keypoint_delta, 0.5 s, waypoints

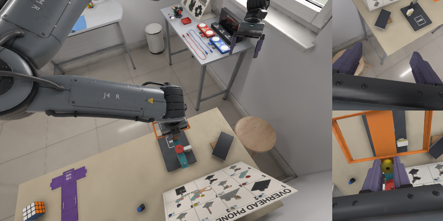R -25 577 229, 0 100 0, 95 0 32, 24. L 303 483 568, -24 69 -69, -94 0 33, 94. Base. Camera 818, -9 86 51, 100 10 0

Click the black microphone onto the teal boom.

R499497500488500495513500502 L500500500 B500500500
